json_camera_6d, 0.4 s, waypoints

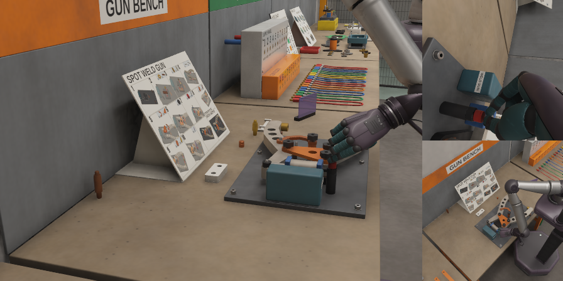R 276 38 1082, -54 49 69, -68 24 -70, 0, tips 14 41 124, 16 55 125, 6 44 69, -10 41 62, -21 40 56. Base. Camera 487, -1 -95 -32
{"arm": {"position": [0.276, 0.038, 1.082], "rotation": [0.502, 0.842, -0.200, -0.675, 0.237, -0.699], "gripper": 0.000, "thumb": [0.014, 0.041, 0.124], "index": [0.016, 0.055, 0.125], "middle": [0.006, 0.044, 0.069], "ring": [-0.010, 0.041, 0.062], "little": [-0.021, 0.040, 0.056]}, "base": [0.000, 0.000, 0.000]}

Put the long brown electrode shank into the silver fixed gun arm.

{"arm": {"position": [0.276, 0.019, 1.076], "rotation": [0.502, 0.841, -0.201, -0.675, 0.237, -0.699], "gripper": 0.018, "thumb": [0.015, 0.024, 0.125], "index": [0.015, 0.070, 0.126], "middle": [0.006, 0.044, 0.075], "ring": [-0.010, 0.041, 0.066], "little": [-0.021, 0.039, 0.059]}, "base": [0.000, 0.000, 0.000]}
